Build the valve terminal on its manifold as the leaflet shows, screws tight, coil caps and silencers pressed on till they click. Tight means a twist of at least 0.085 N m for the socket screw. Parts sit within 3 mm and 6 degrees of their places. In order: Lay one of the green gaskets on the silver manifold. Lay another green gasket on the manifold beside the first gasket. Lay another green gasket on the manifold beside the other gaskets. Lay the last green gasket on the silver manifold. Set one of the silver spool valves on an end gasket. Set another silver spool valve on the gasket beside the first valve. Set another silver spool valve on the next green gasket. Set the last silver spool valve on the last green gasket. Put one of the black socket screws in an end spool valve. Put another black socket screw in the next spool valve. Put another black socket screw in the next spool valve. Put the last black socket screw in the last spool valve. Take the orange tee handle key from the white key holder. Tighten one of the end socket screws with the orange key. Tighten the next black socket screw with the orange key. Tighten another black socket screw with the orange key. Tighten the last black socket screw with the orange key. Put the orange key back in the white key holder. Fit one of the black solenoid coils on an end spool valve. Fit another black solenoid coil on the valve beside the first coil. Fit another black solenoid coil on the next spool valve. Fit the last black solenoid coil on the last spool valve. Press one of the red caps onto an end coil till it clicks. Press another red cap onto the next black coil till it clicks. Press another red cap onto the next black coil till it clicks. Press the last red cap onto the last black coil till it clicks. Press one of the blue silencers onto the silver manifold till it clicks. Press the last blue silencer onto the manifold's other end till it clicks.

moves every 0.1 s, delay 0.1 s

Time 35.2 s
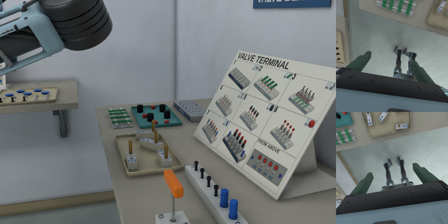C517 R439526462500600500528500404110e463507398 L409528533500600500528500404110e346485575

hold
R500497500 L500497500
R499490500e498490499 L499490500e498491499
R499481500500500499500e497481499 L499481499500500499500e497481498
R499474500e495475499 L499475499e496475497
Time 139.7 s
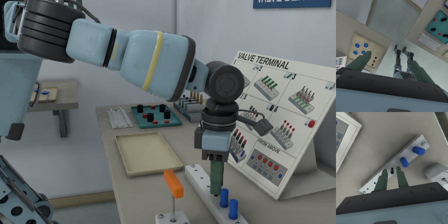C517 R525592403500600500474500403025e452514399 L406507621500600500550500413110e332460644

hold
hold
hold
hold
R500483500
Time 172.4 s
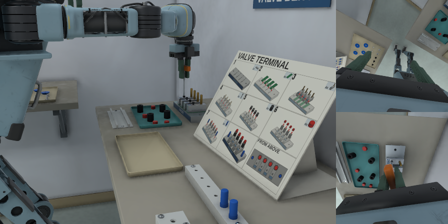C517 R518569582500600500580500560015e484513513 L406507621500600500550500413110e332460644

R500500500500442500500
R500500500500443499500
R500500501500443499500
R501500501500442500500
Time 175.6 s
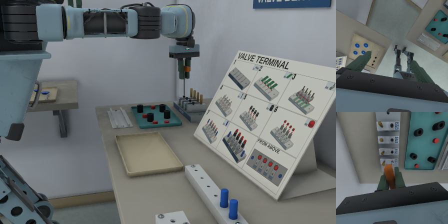C517 R518570582500600500407500464015e484514513 L406507621500600500550500413110e333460644

R499506501500560500500
R500506500501560501500
R500506500501560501500
R500506500500560500500
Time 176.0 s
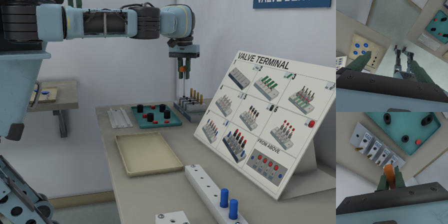C517 R518570583500600500412501548015e484514513 L406507621500600500550500413110e332460644

R500506500500560500500
R500505500500560500500
R500505501500560500500
R500505501500560500500e499499500
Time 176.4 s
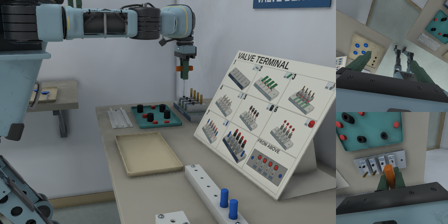C517 R518570582500600500481500598015e484515513 L406507621500600500550500413110e332460644

R500505501501561500500
R499503500501560500500
R499502500500559500500
R499502501500559501500
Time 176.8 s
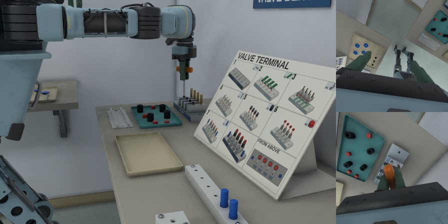C517 R518571582501600500564500577015e484514513 L406507621500600500550500413110e332460644

R499502501501560501500
R499502501501559500500
R500502500500542500500
R500502501500518500500
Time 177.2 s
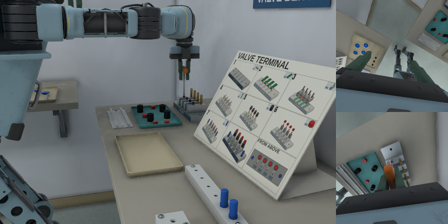C517 R518571582500600500600500501015e484514513 L406507621500600500550500413110e332460644

hold
hold
R500498501
R500495501501497500500
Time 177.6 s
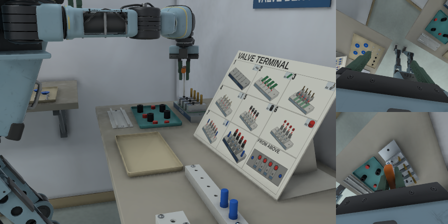C517 R518571582500600499599500485015e484514513 L406507621500600500550500413110e332460644

R500495500501477500500
R500496500500455500500
R500500499500444500500
R500500500500441500500
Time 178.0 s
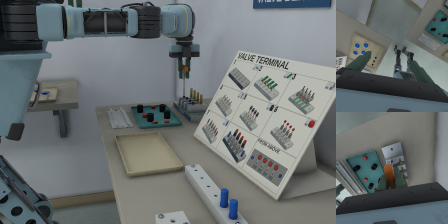C517 R517569582500600500596500529015e484514513 L406507621500600500550500413110e332460644

R500500500500441500500
R500500500500442500500
R500500500500442500500
R500500500500441500500
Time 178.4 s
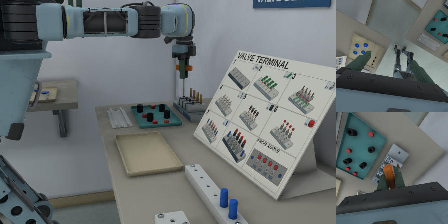C517 R517569582500600500539500592015e485514512 L406507621500600500550500413110e332460644

R500500500500441500500
R500500501500440500500
R500500501500440500500
R500500500500440500500
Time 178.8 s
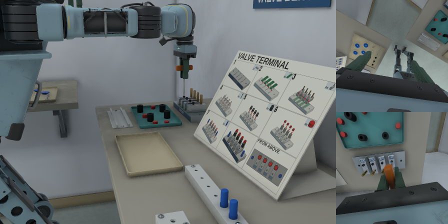C517 R517569583500600500454500589015e484514513 L406507621500600500550500413110e332460644

R500500500500440500500
R500500500500440500500
R500500500500440500500
R500500500500440500500
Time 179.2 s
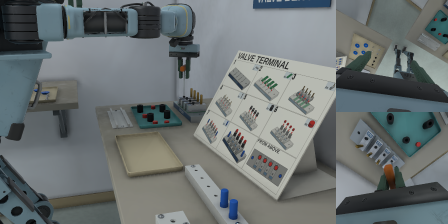C517 R517569583500600500402500520015e484514513 L406507621500600500550500413110e332460644

R500500500500440500500
R500500500500440500500
R500500500500440500500
R500500500500440500500
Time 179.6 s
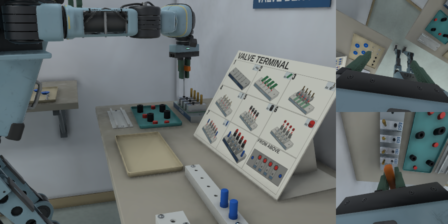C517 R517569583500600500423500437015e484514513 L406507621500600500550500413110e332460644

R500500500500440500500
R500500499500440500500
R500501499500440500500
R500501500500442501500
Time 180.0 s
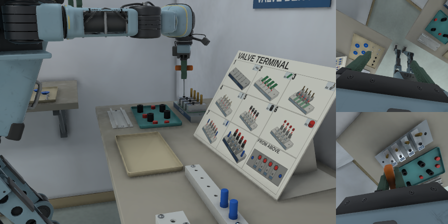C517 R517569582500600500501500400015e484514513 L406507621500600500550500413110e332460644

R500503500500460501500
R500504500500484500500
R500504500500501499500
R500502501500511500500
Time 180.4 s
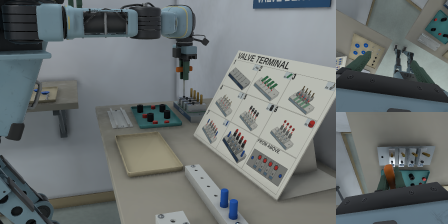C517 R517571582500600500545500411015e484514513 L406507621500600500550500413110e332460644

R500501500500527500500
R500501500500544500500
R500501500500553500500
R500501501500555500500
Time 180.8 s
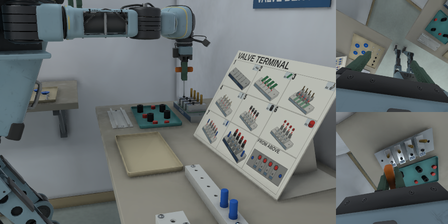C517 R517571582500600500499500400015e484514513 L406507621500600500550500413110e332460644

R500501501500555500500
R500501501500555500500
R500501500501555500500
R500501500501555499500
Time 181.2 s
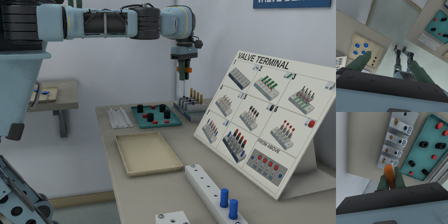C517 R517571582500600499426499433015e484515513 L406507621500600500550500413110e332460644

R500501500500555500500
R500501501500556500500
R500501500500556500500
R501501500500555500500
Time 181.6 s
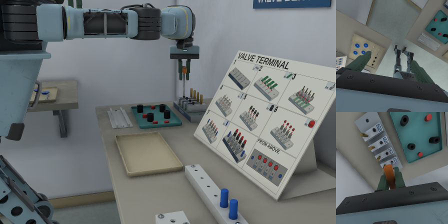C517 R517571582500600500400500509015e484515513 L406507621500600500550500413110e332460644

R501501500500555500500
R500502501500555500500
R500502501500555499500
R500502501500555499500
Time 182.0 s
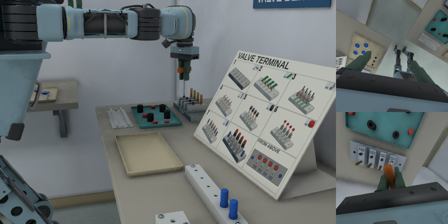C517 R517571582500600500438500579015e484515513 L406507621500600500550500413110e332460644

R500502500500555500500
R501502500500556500500
R501502500500556500500
R500502500500555500500
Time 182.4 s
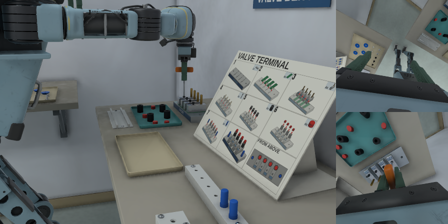C517 R518571582500600500516500599015e484515513 L406507621500600500550500413110e332460644

R501502500500548500500
R501502500500539500500e500497500
R501502500500524500500
hold
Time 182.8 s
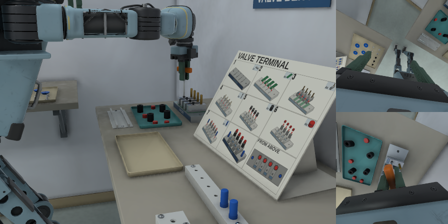C517 R518571582500600500572500570015e484515513 L406507621500600500550500413110e332460644

hold
R501501500500497500500
R500499500500494500500
R500495500500495500500
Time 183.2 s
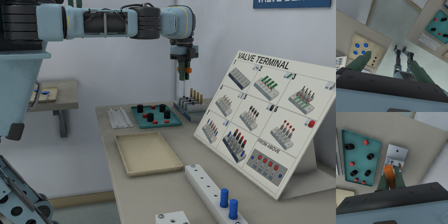C517 R518571582500600500572500569015e484514513 L406507621500600500550500413110e332460644

R501491499500493500500
R501490497500475500500
R501495495500454500500
R501497494500444500500
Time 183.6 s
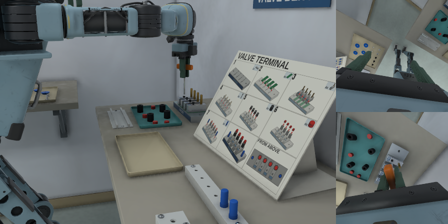C517 R518568582500600500550500586015e485513512 L406507621500600500550500413110e332460644

R502497494500442500500
R502498494500441500500
R502499494500441500500
R502499493501442500500
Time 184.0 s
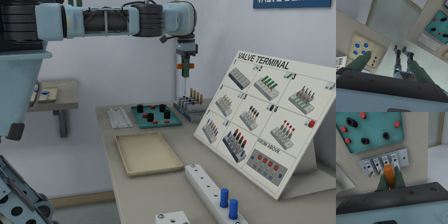C517 R518567579500600500467500594015e486512509 L406507621500600500550500413110e332460644

R501500493501442500500
R501500494500442500500
R501500494499442500500
R501500495500441500500
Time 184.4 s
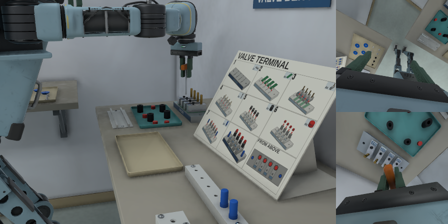C517 R519567576500600500407500536015e488512506 L406507621500600500550500413110e332460644

R502500494500441500500
R502500494500442500500
R501500495500442500500
R500501497500441500500
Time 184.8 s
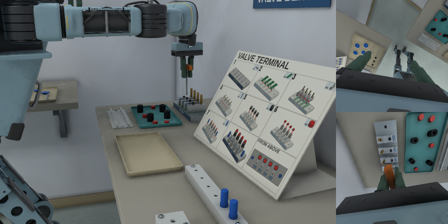C517 R520567574500600500412500452015e489512503 L406507621500600500550500413110e332460644

R500500499500441500500
R500500500499442500500
R500500500499446500500
R500500500500465500500
